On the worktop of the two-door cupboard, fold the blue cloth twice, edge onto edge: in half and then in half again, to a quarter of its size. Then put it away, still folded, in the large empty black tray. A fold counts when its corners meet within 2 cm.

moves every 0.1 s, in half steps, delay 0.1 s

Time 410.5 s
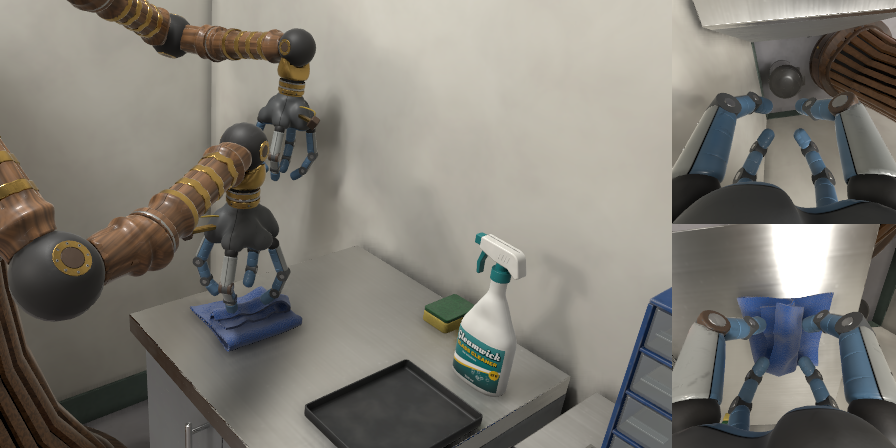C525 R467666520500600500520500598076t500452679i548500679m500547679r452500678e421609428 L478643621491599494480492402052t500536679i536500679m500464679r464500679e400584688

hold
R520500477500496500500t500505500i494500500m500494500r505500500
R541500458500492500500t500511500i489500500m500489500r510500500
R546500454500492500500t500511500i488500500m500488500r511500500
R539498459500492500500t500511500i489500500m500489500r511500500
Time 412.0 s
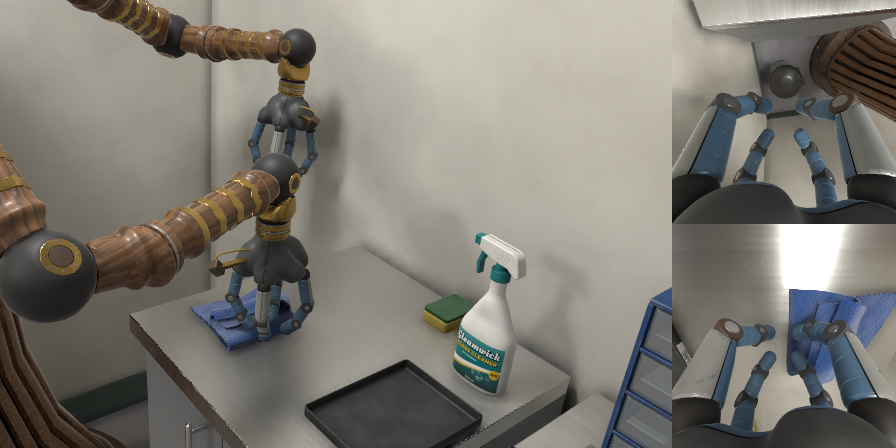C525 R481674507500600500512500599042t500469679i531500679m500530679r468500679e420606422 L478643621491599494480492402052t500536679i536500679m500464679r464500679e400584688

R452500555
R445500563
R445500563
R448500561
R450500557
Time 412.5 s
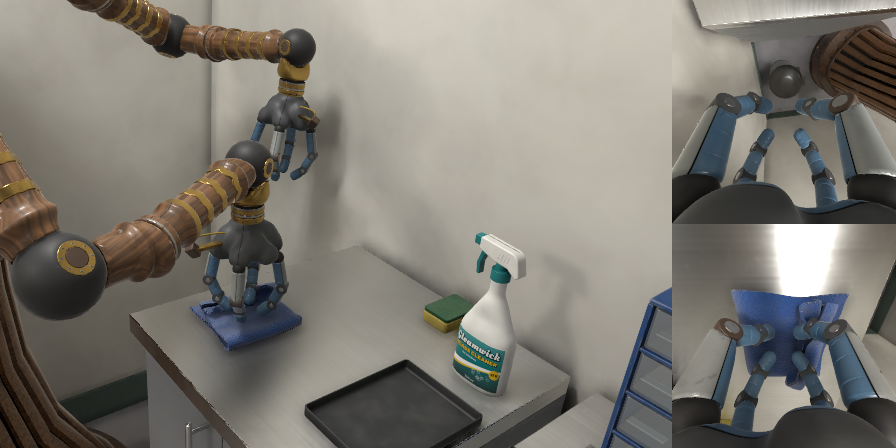C525 R468674523500600500512500599043t500469679i532500679m500531679r468500679e421610430 L478643621491599494480492402052t500536679i536500679m500464679r464500679e400584688

R450500557
R452498555
R455498550t500497500i503500500m500503500r498500500
R464498538t500492500i508500500m500509500r492500500e509504528
R474490528t500490500i510500500m500511500r490500500
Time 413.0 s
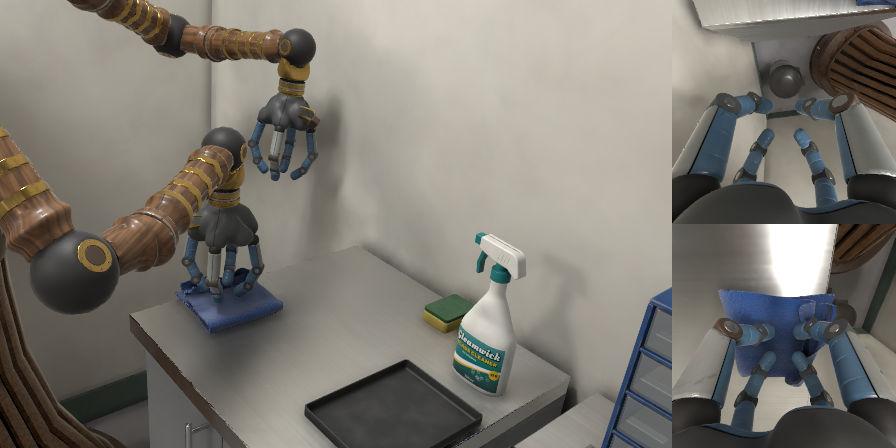C525 R456674539500600499512501599046t500467679i533500679m500532679r467500679e421615440 L478643621491599494480492402052t500536679i536500679m500464679r464500679e401584687

R484464518m500510500e524484512
R487442510e546456500
R497444500m500501500e554442491
R505460494e543446487
R515472481e524464482
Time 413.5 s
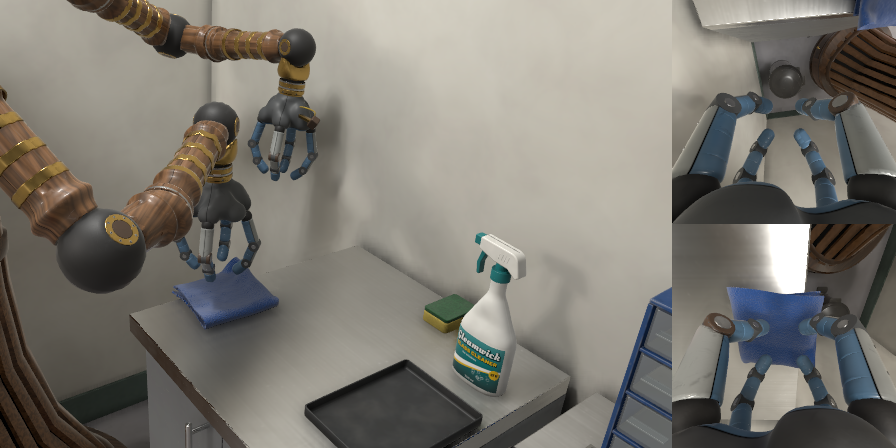C525 R453664542501600499512501599065t500458679i542500679m500543679r458500679e430607441 L478643621491599494480492402052t500536679i536500679m500464679r464500679e401584688

R527478466501502502500e509478475
R539484452501504502500e500482467
R550486441500504500500
R560490430500504500500
R563492428500506500500
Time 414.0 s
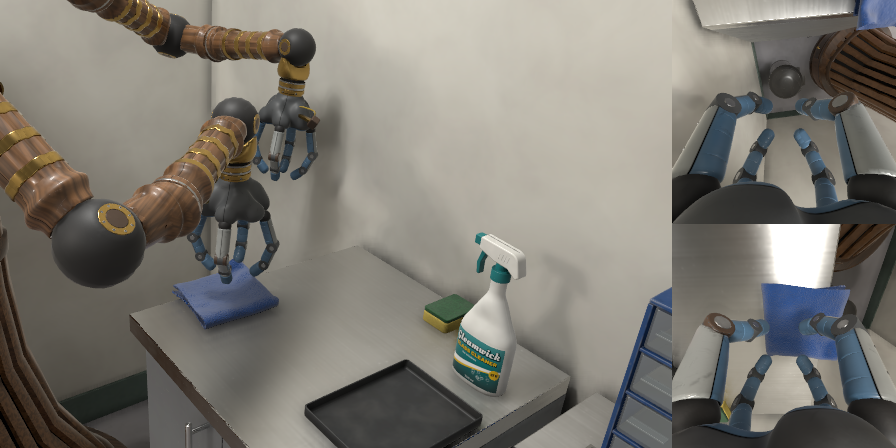C525 R464659530500600500514500599065t500458679i542500679m500542679r458500679e432600433 L478643621492599494480492402052t500536679i536500679m500464679r464500679e401584688

R539496452
hold
R497498500
hold
hold
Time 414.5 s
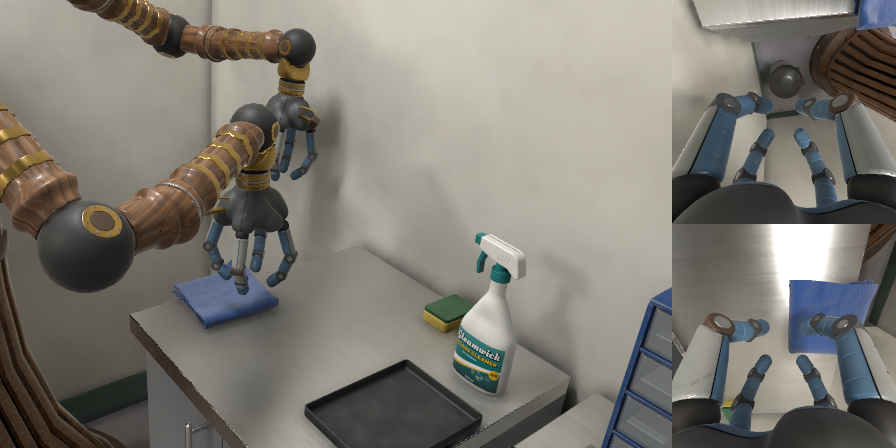C525 R471658522500600500516500599065t500458679i542500679m500542679r458500679e431598427 L478643621491599494480492402052t500536679i536500679m500464679r464500679e400584688

hold
R475500532t500494500i506500500m500505500r494500500
R450502569t500489500i511500500m500511500r489500500
R443504583t500488500i512500500m500512500r488500500
R446504577500502500500t500493500e520512561
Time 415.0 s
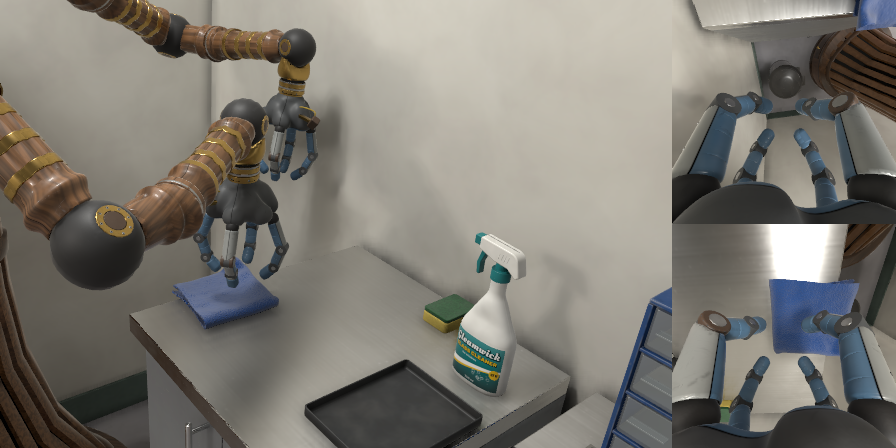C525 R464659532500600500517500599079t500450679i549500679m500549679r451500679e432600432 L478643621491599494480492402052t500536679i536500679m500464679r464500679e400584688

R448508571
R452510565
R454512561
R457514559
R459516558502502499500
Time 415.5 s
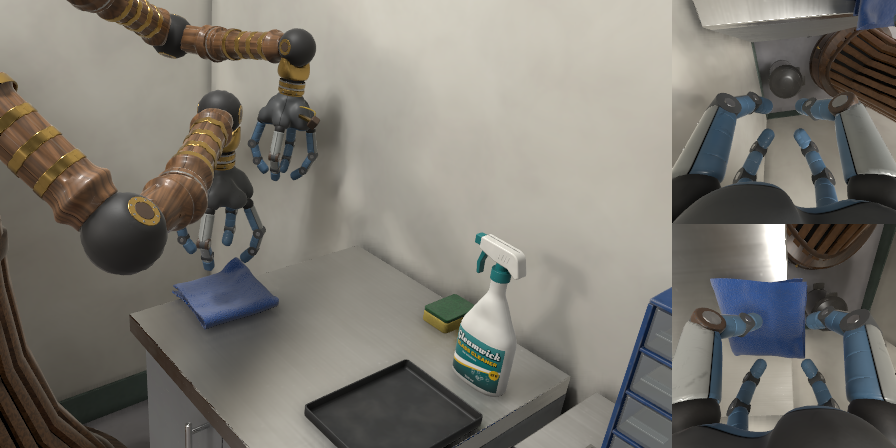C525 R451662552500600499518501598090t500446679i555500679m500555679r445500679e435604449 L478643621491599494480492402052t500536679i536500679m500464679r464500679e401584688

R461516554
R463518549
R464524545e500508543
R465538543
R470550539
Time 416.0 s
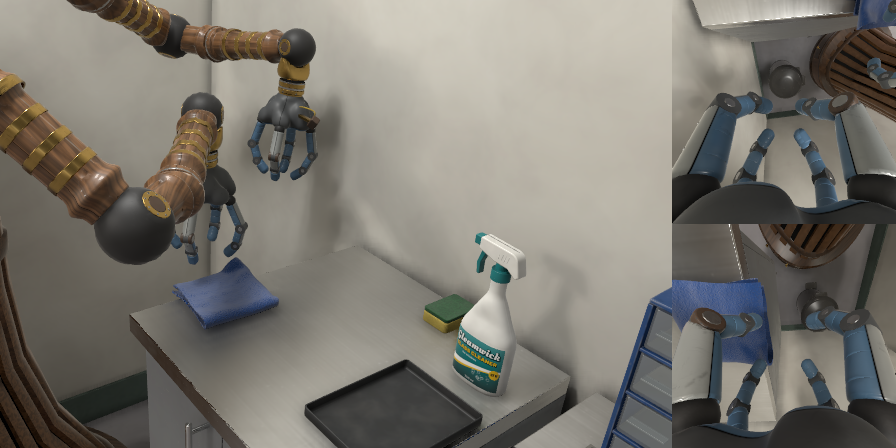C525 R441668567500600499518501598090t500446679i555500679m500555679r445500679e435608462 L478643621491599494480492402052t500536679i536500679m500464679r464500679e401584688

R480550526
R487544510
R496536501
R498530497
R501518494
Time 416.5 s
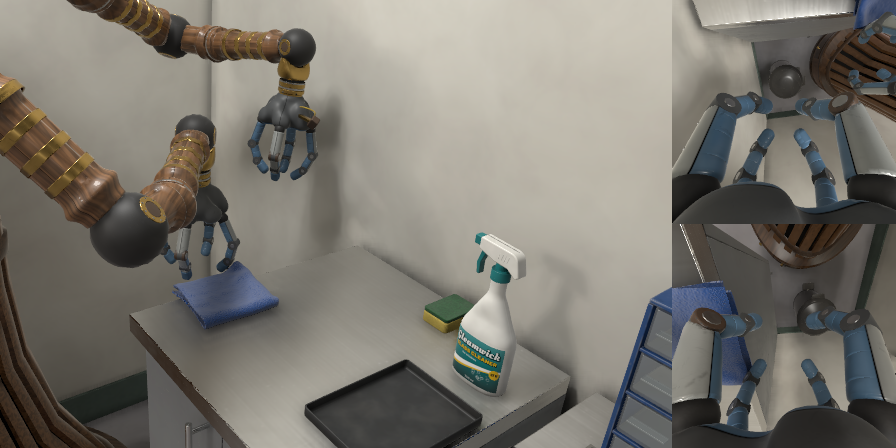C525 R438681572500600499518501598090t500446679i555500679m500555679r445500679e432612468 L478643621492599494480492402052t500536679i536500679m500464679r464500679e401584687

R501506494
R504500492
R506500488
R507500487
R506498488
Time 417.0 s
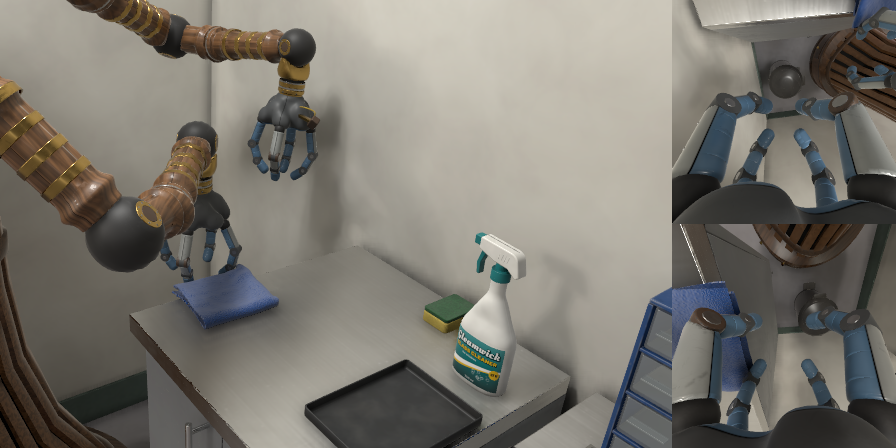C525 R439683570500600500518500598090t500446679i555500679m500555679r445500679e431613466 L478643621491599494480492402052t500536679i536500679m500464679r464500679e401584687

R504498489
R503498490
R504498492
R502498493
hold
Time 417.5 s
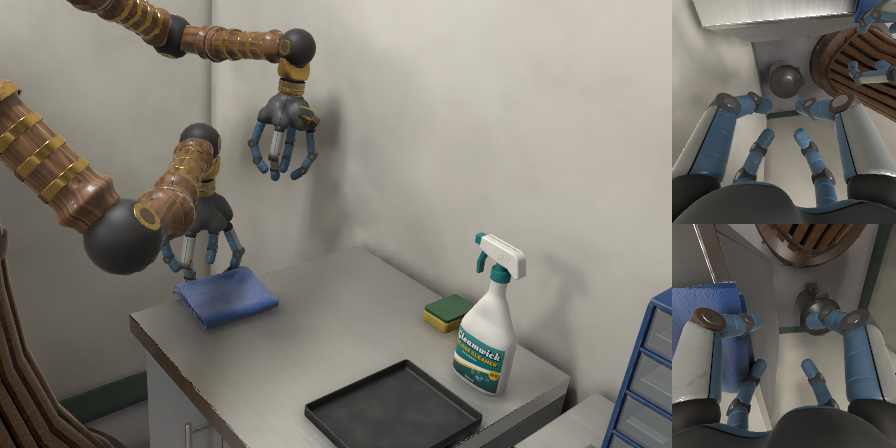C525 R441683567500600500518500598090t500446679i555500679m500555679r445500679e431613464 L478643621491599494480492402052t500536679i536500679m500464679r464500679e401584687

hold
R499498498
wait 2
R501500494
R504500492e506492498
R502498493
R501498494
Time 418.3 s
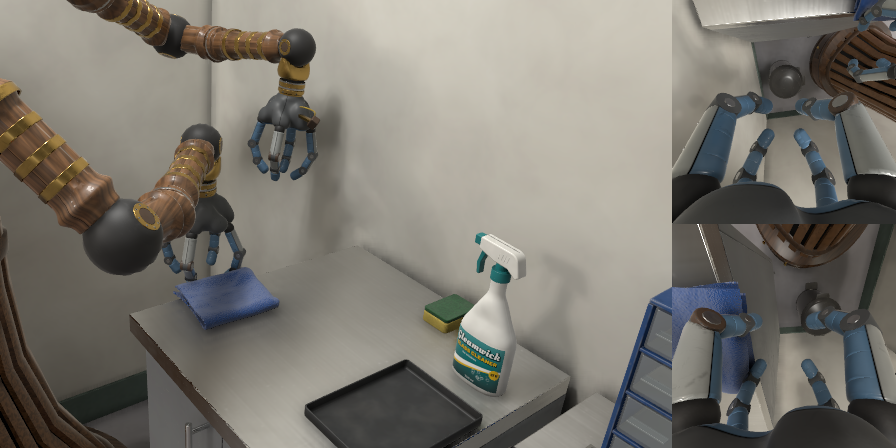C525 R442683567500600500518500598090t500446679i555500679m500555679r445500679e431612463 L478643621491599494480492402052t500536679i536500679m500464679r464500679e401584687

hold
R497498500
R494496505
R487494510t500503500i497500500m500497500r503500500
R485490514t500509500i492500500m500492500r509500500
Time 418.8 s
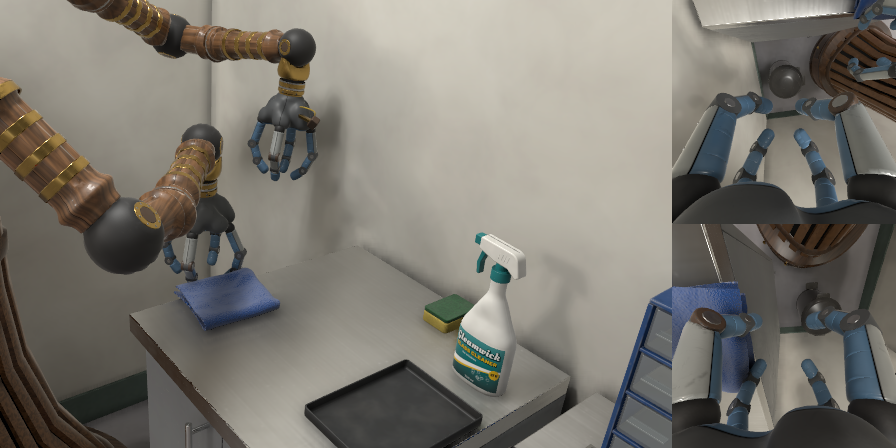C525 R442683567500600500518500598090t500446679i555500679m500555679r445500679e431612463 L478643621491599494480492402052t500536679i536500679m500464679r464500679e401584687

R487484513t500512500i488500500m500488500r512500500
R491464505t500505498i492500498m500492498r508500498
R498444494t500517494i475500491m500475491r525500491
R503442488t500502500i497500500m500497500r503500500
R506452482t500505499i493500498m500493498r508500498
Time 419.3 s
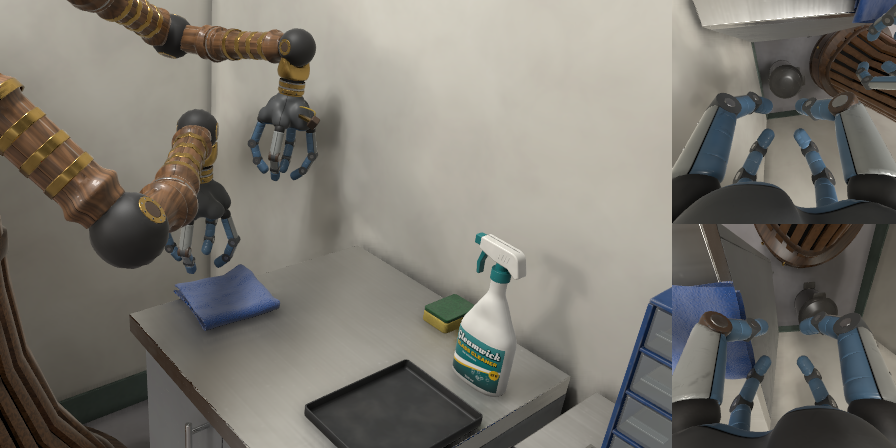C525 R440675569501600500518500598061t500459677i540500676m500540676r460500677e433611465 L478643621491599494480492402052t500536679i536500679m500464679r464500679e401584687

R510462474498498501500t500513495i483500493m500483493r518500492e515480483
R517470466t500497502i506500503m500506503r494500503e513480475
R524478456500498500500t500492504r488500505e507484464
R527480446500496500500
R534482436500496500500
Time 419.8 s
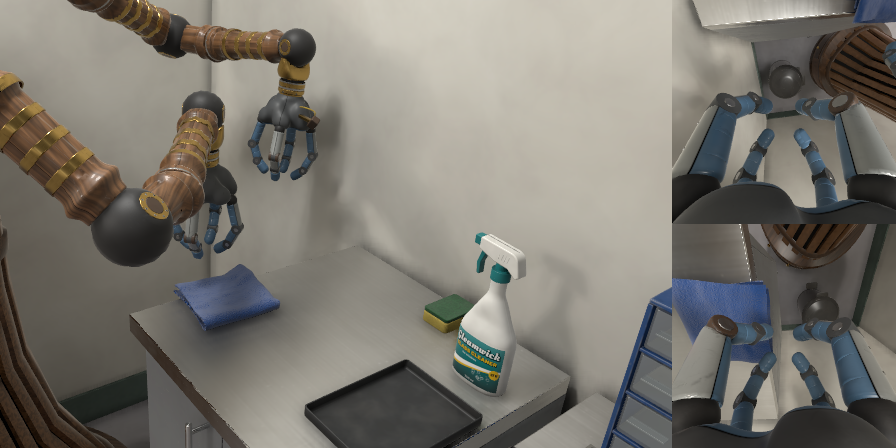C525 R444665561500600500517500599054t500462678i536500677m500536677r465500677e435606458 L478643621491599494480492402052t500536679i536500679m500464679r464500679e401584687

R539486429498494501500
R543488421498494501500
R544492423500494500500
R528496451
R506498482
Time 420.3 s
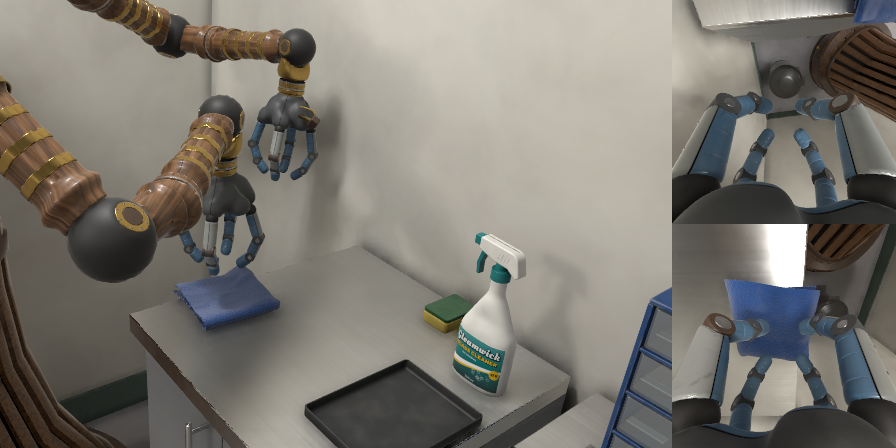C525 R456661541500600500512499599064t500458679i542500679m500542679r458500679e433603440 L478643621492599494480492402052t500536679i536500679m500464679r464500679e400584687

R497498500497500500500
hold
R504502495
R531512471500502500500
R559524449500504500500e495488468
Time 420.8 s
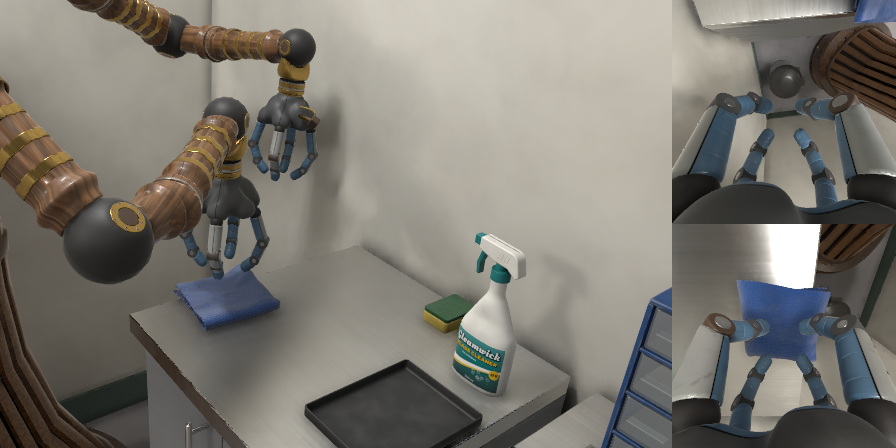C525 R457662539500600499511501599064t500458679i542500679m500542679r458500679e433602439 L478643621491599494480492402052t500536679i536500679m500464679r464500679e400584688

R565528444502504499500e495486468
R555526450502504499500
R540524461
R528524473
R515524483
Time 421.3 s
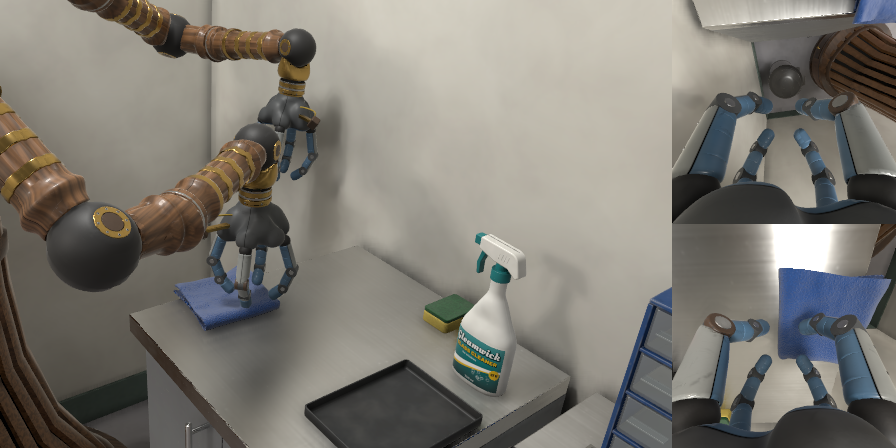C525 R473669527500600500514500599064t500458679i542500679m500542679r458500679e431600431 L478643621491599494480492402052t500536679i536500679m500464679r464500679e400584687

R507524489
R503522490
R502518493
R501510494
R499504496
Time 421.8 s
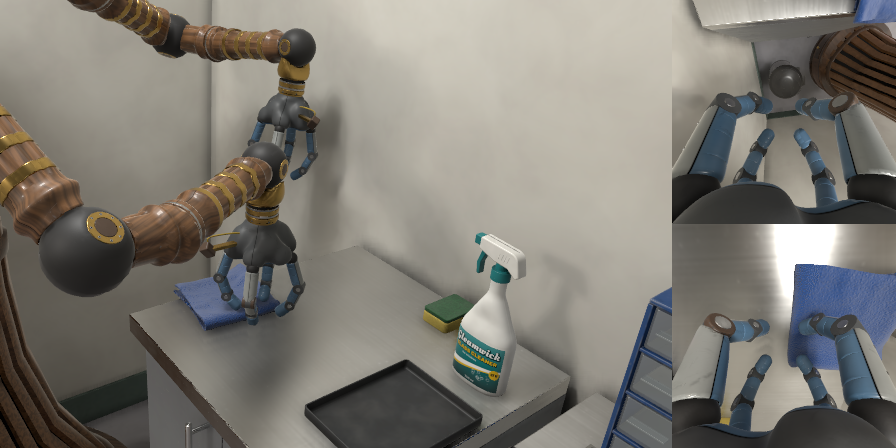C525 R476676524500600500514500599064t500458679i542500679m500542679r458500679e429602430 L478643621491599494480492402052t500536679i536500679m500464679r464500679e400584688

R499500496
R501498494
R504498492
R504500489
R506500488
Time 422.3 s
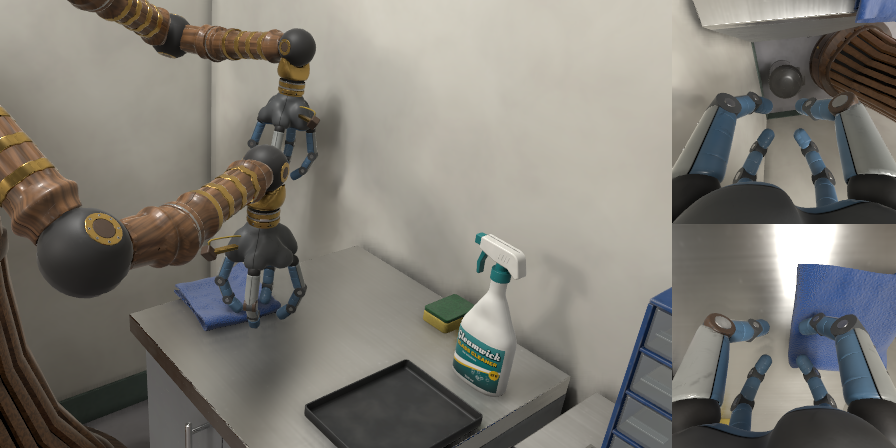C525 R477676523500600500514500599064t500458679i542500679m500542679r458500679e429602430 L478643621491599494480492402052t500536679i536500679m500464679r464500679e400584688

R506498488
R504498492
R502498493
R501492494
R498484497
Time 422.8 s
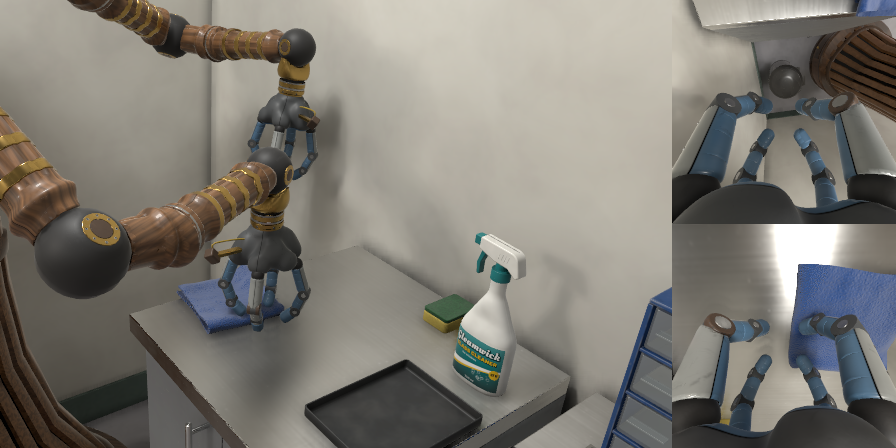C525 R479676520500600500514500599064t500458679i542500679m500542679r458500679e429601429 L478643621491599494480492402052t500536679i536500679m500464679r464500679e400584688

R497472500
R496464501e516484501
R479460516500498500500
R459460532
R443466544500496500500
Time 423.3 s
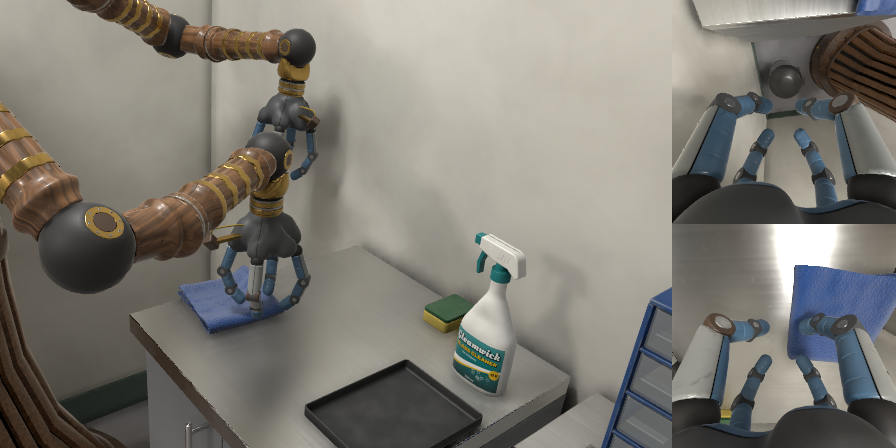C525 R477669522501600500514500599064t500458679i542500679m500542679r458500679e431598428 L478643621491599494480492402052t500536679i536500679m500464679r464500679e400584688

R440472550
R444480546498498501500
R453488537
R459494532e508502524
R464496528
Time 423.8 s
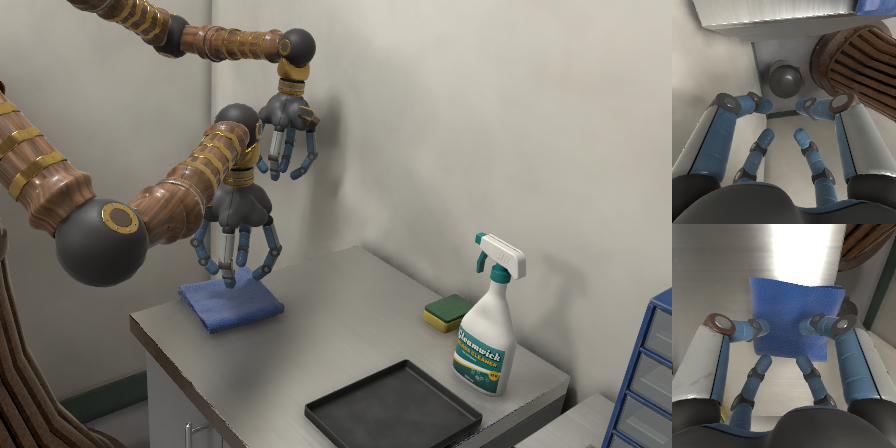C525 R462662534501600499512501599064t500458679i542500679m500542679r458500679e433601435 L478643621491599494480492402052t500536679i536500679m500464679r464500679e400584688

R478496517
hold
hold
hold
R515500481t500495500i505500500m500505500r495500500 L465506471503500498500t500506500i505500500m500494500r494500500e500476513
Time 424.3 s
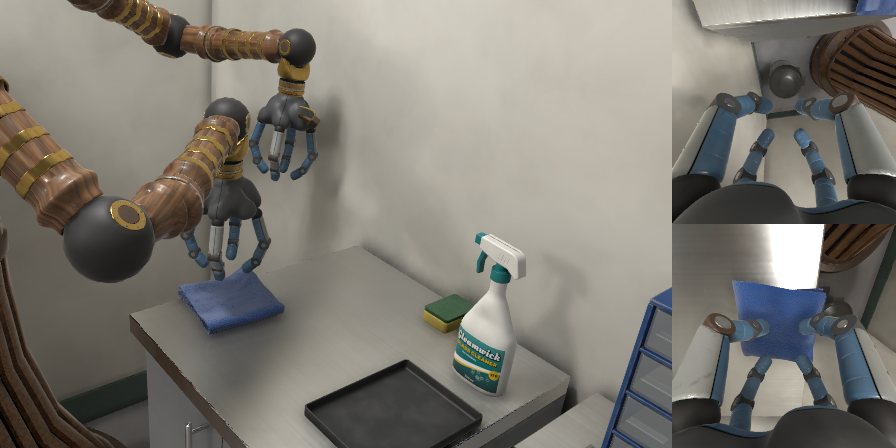C525 R458661538500600499512501599064t500458679i542500679m500542679r458500679e434601438 L478643621491599494480492402052t500536679i536500679m500464679r464500679e401584687

R533500464502502499500t500494500i506500500m500506500r494500500 L431518444504500495500t500511500i511500500m500489500r489500500e490482513
R536500459502504499500 L421522437504500495500t500516500i516500500m500484500r484500500e483512501
R534502459500504500500 L425522437502500496500t500517500i518500500m500482500r482500500e484530492
R533502461500504500500 L432524442502500496500t500513500i514500500m500486500r486500500e489530489
R534504466500504500500 L439526444502500496500i509500500
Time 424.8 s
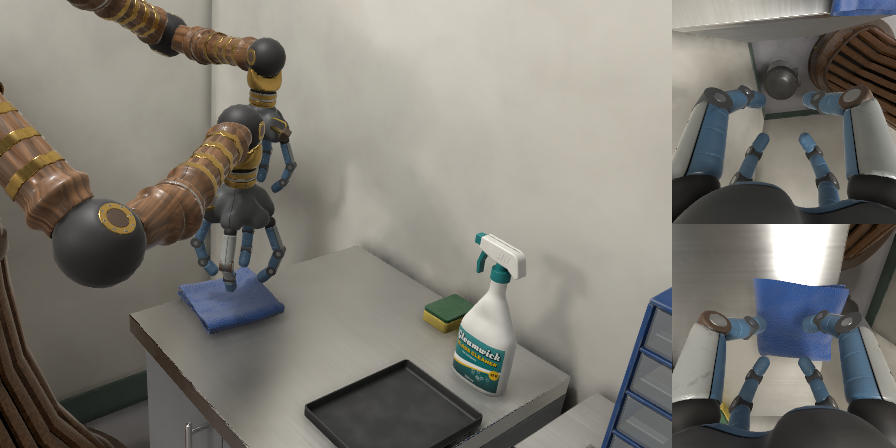C525 R466662530500600500514500599076t500452679i548500679m500547679r453500679e432599432 L462648608495600497480496402084t500552679i551500679m500449679r449500679e397584689

R531506468500504500500 L444528445502500496500
R528508471 L447530445
R525508470499502498500 L454530447502500499500
R523508472499502498500 L459530448503500498500e516528475
R523510474500502500500 L466530450e519526475
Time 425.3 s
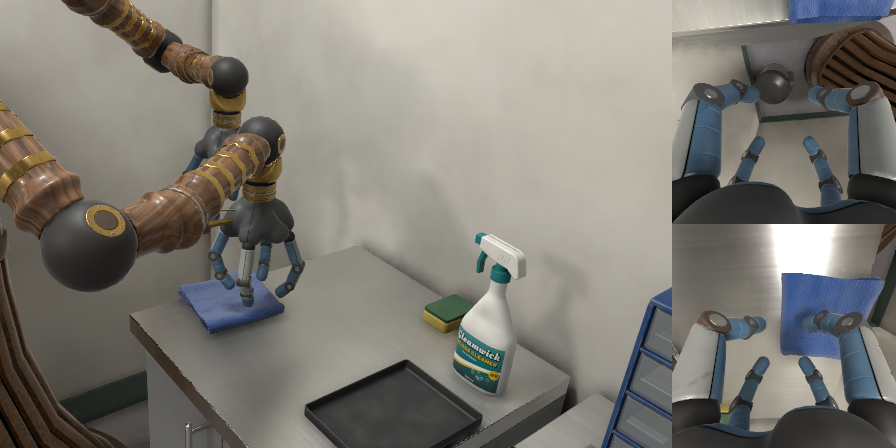C525 R475664522500600499517501599076t500452679i548500679m500548679r452500679e431598428 L448656594499600499480499402100t500560679i560500679m500441679r441500679e396594683

R522510476502502499500 L472532451e516530472
R518510478 L478534452e517532469
R517512479 L483534452500500497500e518532468
R518518481 L490536452e512542460
R518524481 L493538452e506548455
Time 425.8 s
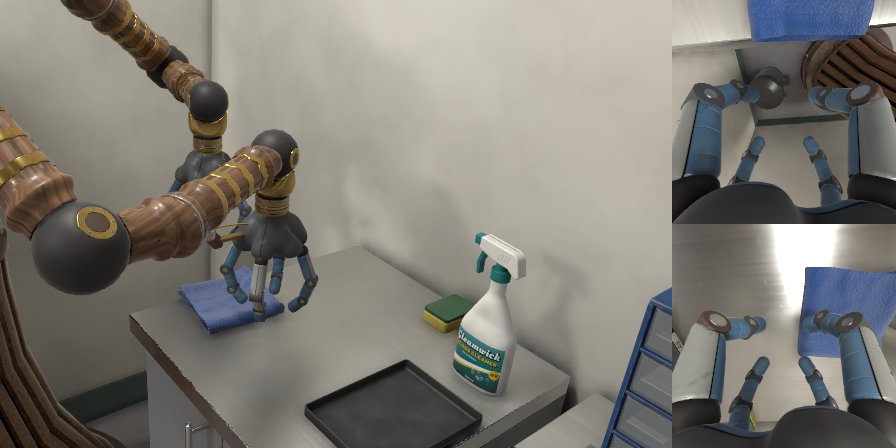C525 R481667516500600500518500598076t500452679i548500679m500548679r452500679e430597425 L441666580500600500480500402100t500560679i560500679m500441679r441500679e400602676

R512530483 L497540457e506538459
R510532487 L499538466
R505528494 L498534478
R499524498 L500530490
R494518502 L499526496
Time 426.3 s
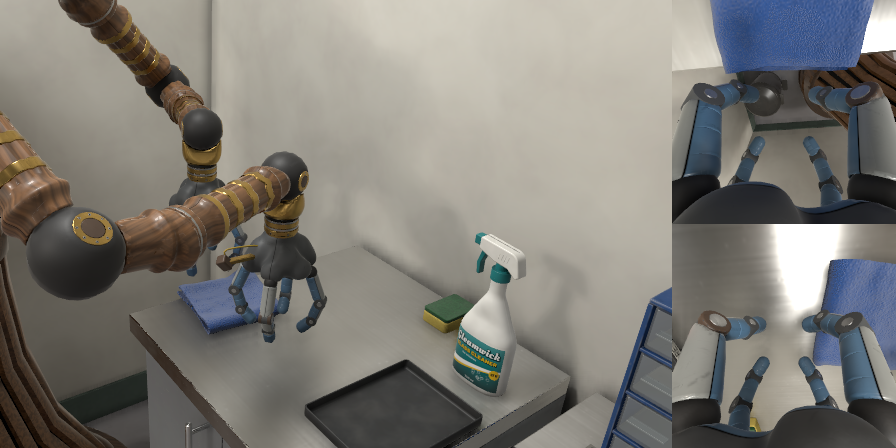C525 R485676512500600500518500598076t500452679i548500679m500548679r452500679e428599425 L441677570500600500480501402100t500560679i560500679m500441679r441500679e402611666

R494514502 L499520498
R496506501 L502510496
R495502504 L505502491
L507500487
R496498501 L507498487
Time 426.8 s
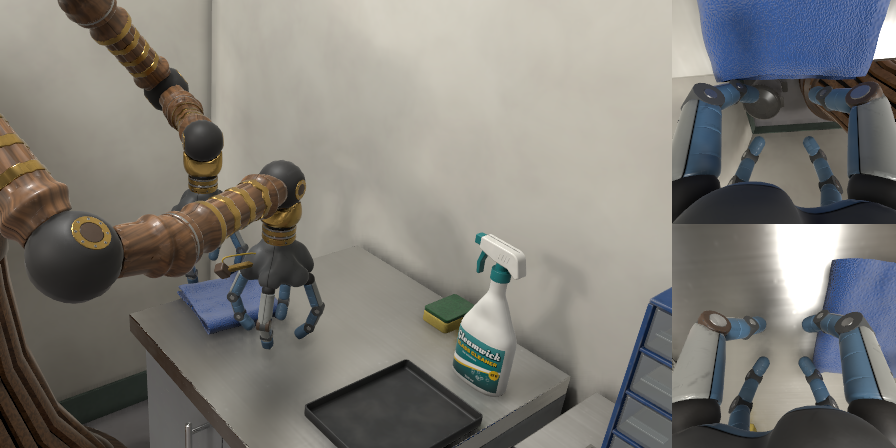C525 R484679513500600500518500598076t500452679i548500679m500548679r452500679e427601426 L442682569501600500480500402100t500560679i560500679m500441679r441500679e402613665

L506498488
L504496489500500500500
L505496491
L505494491
L504494492
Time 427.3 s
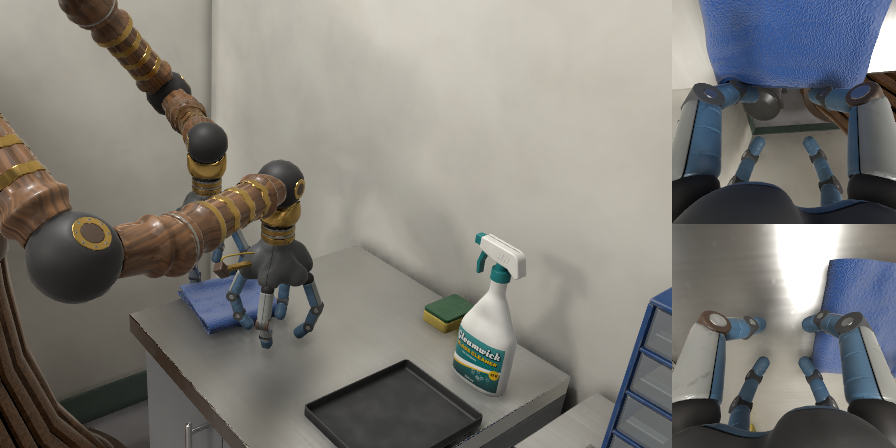C525 R484679513501600500518500598076t500452679i548500679m500548679r452500679e427601426 L444682566500600500480500402100t500560679i560500679m500441679r441500679e404614662

L504494492
L502492493
L501492494
hold
hold
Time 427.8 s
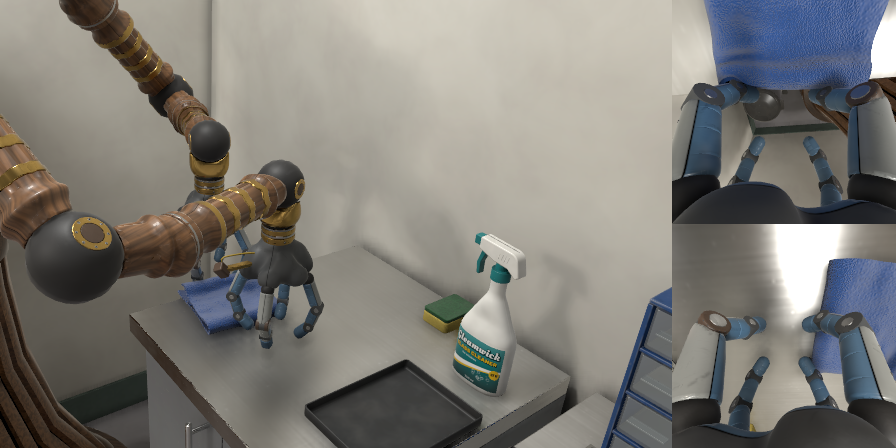C525 R484679513500600500518500598076t500452679i548500679m500548679r452500679e427601426 L446680564500600500480500402100t500560679i560500679m500441679r441500679e405615660

L499498498
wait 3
R502502496
R504504492
R504504492
R502502493t500504500i497500500m500497500r503500500
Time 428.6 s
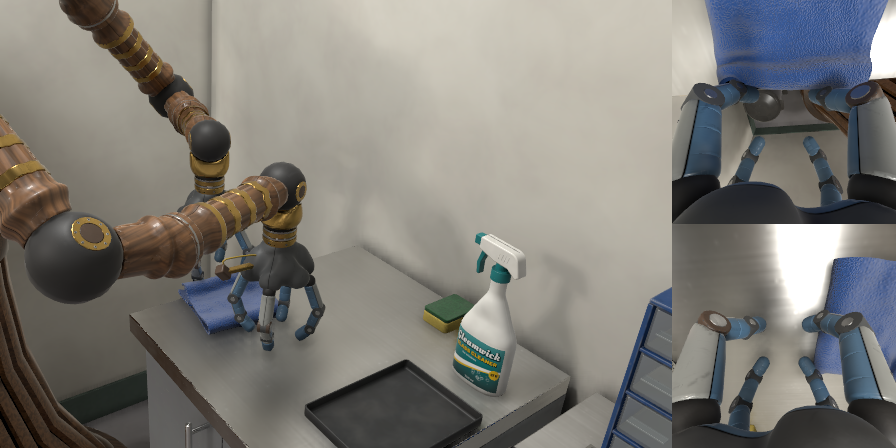C525 R485680512500600500518500598076t500452679i548500679m500548679r452500679e427601426 L446680564500600500480500402100t500560679i560500679m500441679r441500679e406615660

R501498494t500506500i494500500m500495500r505500500 L497498500
R499492496m500495500r505500500 L494498502
R499482496t500504498i494500498m500494498r506500498 L488498507
R499472496t500510496i486500495m500485495r515500495 L483496514e497490515
R499464498t500499500i499500500m500499500r501500500e514482495 L484494518
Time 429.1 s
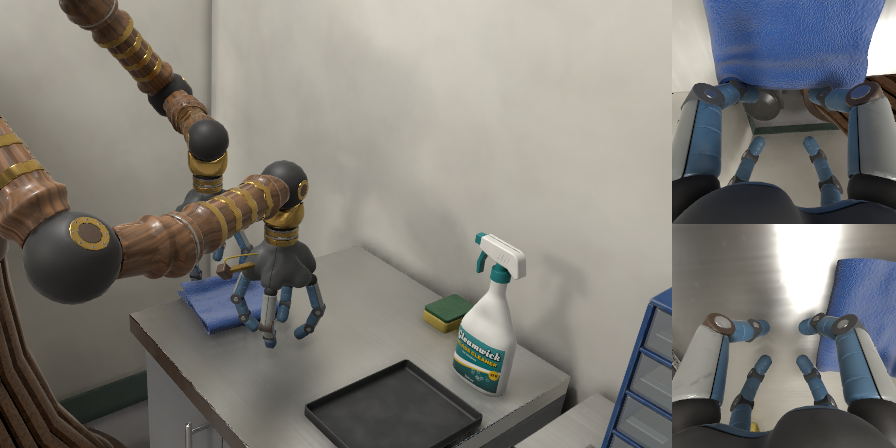C525 R486678511501600500518500598062t500459678i541500678m500541678r459500678e427600425 L445680565500600500480500402100t500560679i560500679m500441679r441500679e405615661

R496460501t500497502i503500502 L488490520
R489458509t500495502r493500503 L495470526
R478456517 L501446534
R469460529 L508430542
R463468534i501500500 L514426550e500464533
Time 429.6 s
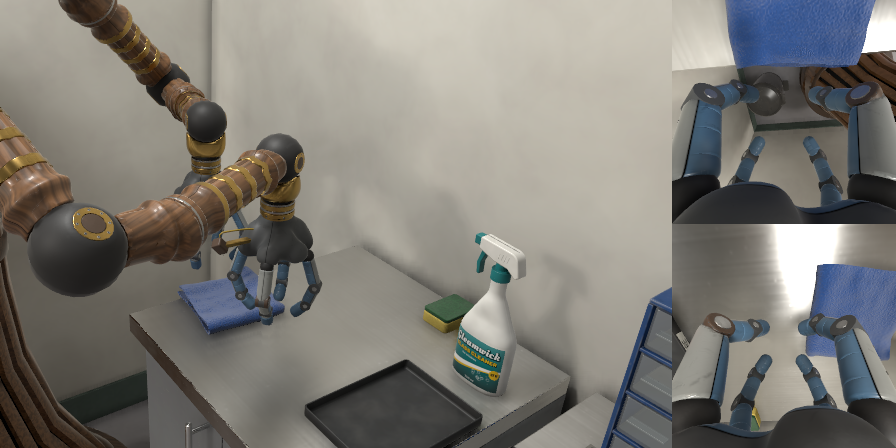C525 R483666514501600500518500598063t500458679i541500679m500541678r459500679e430597423 L443671573501600500480500402100t500560679i560500679m500441679r441500679e402610668

R461478535 L523434556e500460536
R463488534 L531446559e497462535
R460492536 L540454565e496462534
R459492535 L550456570e495460532
R460494534 L554460572e496458531
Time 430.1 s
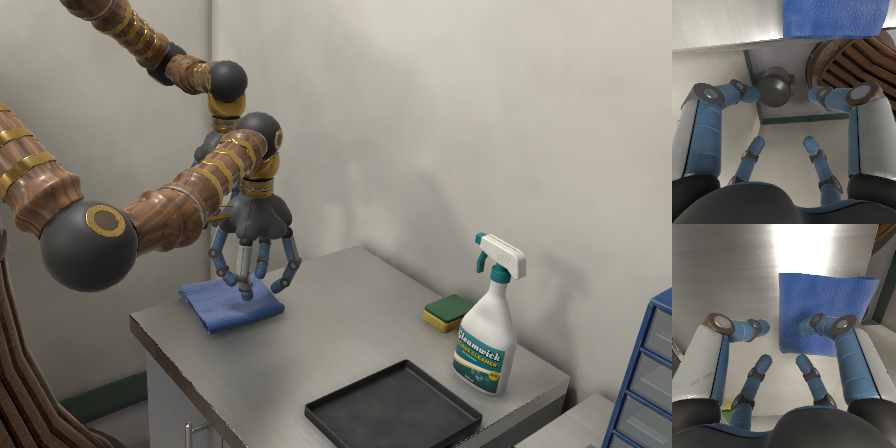C525 R472662524501600500518500598063t500458679i542500679m500541679r459500679e431598428 L452655590500600500480500402100t500560679i560500679m500441679r441500679e400599678

R463496534 L554464572e497460528
R466498531 L552470573e495462526
R471498528 L549474573
R473498524 L548476574
R478498520 L543480568
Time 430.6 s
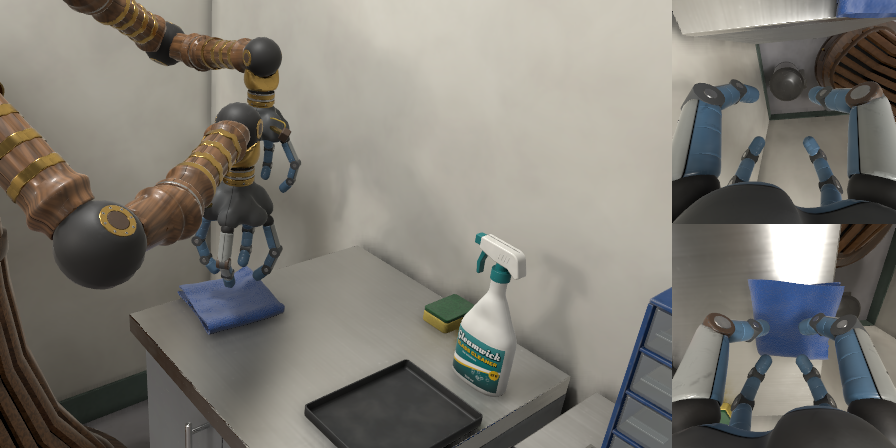C525 R463661533501600500518500598063t500458679i542500679m500541679r459500679e432601434 L467646611500600500480499402100t500560679i560500679m500441679r441500679e397589686

R484500512 L526488540
L507494512
hold
hold
hold
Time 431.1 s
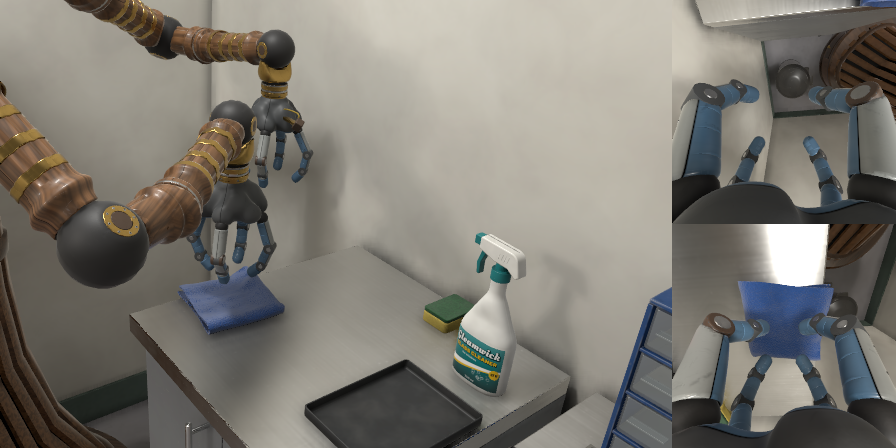C525 R461661536501600500518500598063t500458679i542500679m500541679r459500679e432602436 L472644619500600500480500402100t500560679i560500679m500441679r441500679e395585689

hold
R497540500e495508504
R497578500500502500500e484520505
R497572500
R498546497
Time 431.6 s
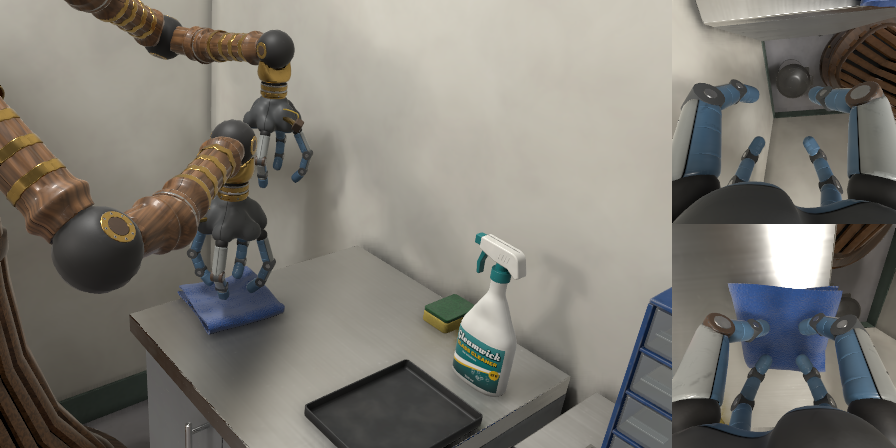C525 R461672536500600499519501598063t500458679i542500679m500541679r459500679e431604436 L472644619500600500480500402100t500560679i560500679m500441679r441500679e395585689

R498532497
R498524497
R497518500m500501500
R497514500
R498514497m500502501
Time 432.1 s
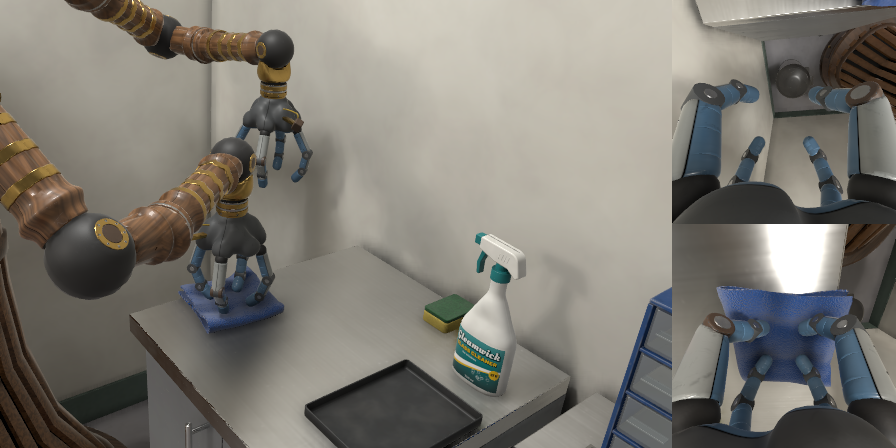C525 R461678536500600500519500598062t500459678i541500678m500540678r459500679e428607437 L472644619500600500480500402100t500560679i560500679m500441679r441500679e395585689

Rt500501501i499500501m500500502r502500501
Rt500504501i497500501m500497501r504500501
Ri497500501
Rt500505500i496500500m500496500r505500500
Rt500505500i496500500m500496500r505500500
Rt500505500i496500501r505500500
